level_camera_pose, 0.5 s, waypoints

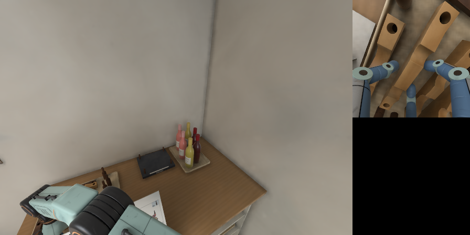R -471 705 270, 0 100 0, -47 0 88, 50, tips 0 -33 147, 28 17 147, -28 16 147. Base. Camera 743, 0 44 90, 100 0 0
R382676318500600500453500588050t500500500i500500500m500500500 B500500500

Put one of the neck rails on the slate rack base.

R382676317501600500453500588018t500533493i487492500m512493500
